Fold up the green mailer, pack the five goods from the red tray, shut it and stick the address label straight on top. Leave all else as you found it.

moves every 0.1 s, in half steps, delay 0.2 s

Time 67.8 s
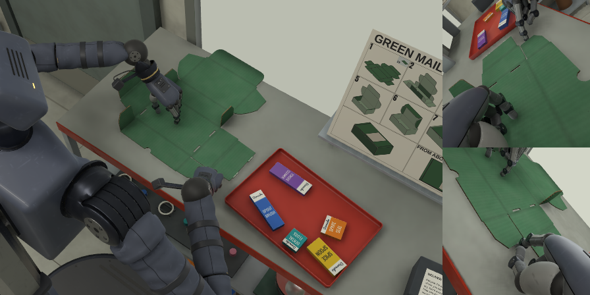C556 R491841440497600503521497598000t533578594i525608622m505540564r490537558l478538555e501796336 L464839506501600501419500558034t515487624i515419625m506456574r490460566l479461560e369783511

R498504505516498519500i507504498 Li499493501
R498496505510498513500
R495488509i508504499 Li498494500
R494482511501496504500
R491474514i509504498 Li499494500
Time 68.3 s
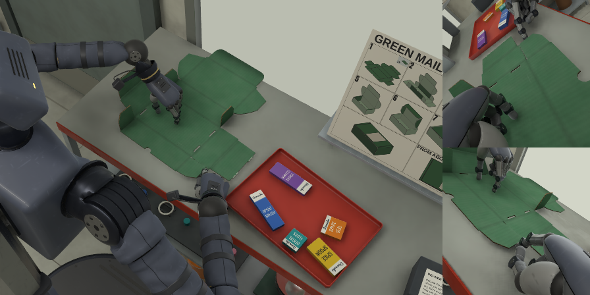C556 R491842440478596519523486596000t533578594i526608622m505540564r490537558l478538555e504788329 L465839506501600501419500558035t515487625i515419625m506456574r490460566l479461560e369783511

R487470520i510506497 Lt502497500
R485472523 Lt502497500
R485476523i504502499
R487484522498494494500i500501499 Li499496500
R487490522494486490500i498501500 Lt501497500i500501500
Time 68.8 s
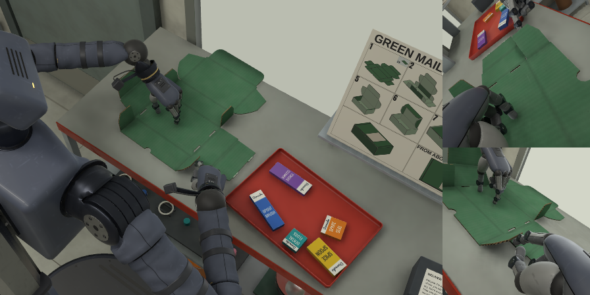C556 R488836442476595520522485596000t533578594i535612620m505540564r490537558l478538555e505788330 L464839506501600501419500558034t515486624i515418625m506456574r490460566l479461560e369783511

R486494525492482486500i497500500 Lt501492500i501507500m500500498r500499499l500500498
R487494527492482486500 L496536500t501487499i501512499m500500497r500500497l500500497
R479500534497476488500i499498501 Lt501488499m500500497l501500497
R471506546502468493500i499498501 Lt501489499i501510499m500500497r500500497l501500497
R472520550504464494500i499498501 Lt501491500i501507500m500500497r500500497
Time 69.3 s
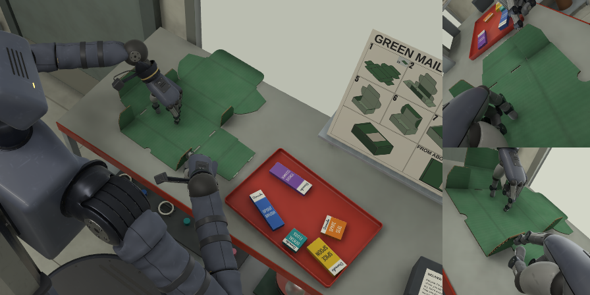C556 R484832447484598513510488599000t533578594i532612620m505540564r490537558l478538555e507792339 L465839506501600501419500558035t515487624i515419625m506456573r490460565l479461558e370783510

R479532549505462496500i498499500 Lt501493500i501505500m500500497l500500498
R488542541506462498500i498500500 Lt501494500i501504500m500500497r500499497l500500498
R502546532506464498500 Li500503500r500499499l500499499
R506536521504476499500
Ri499500500 L492536501
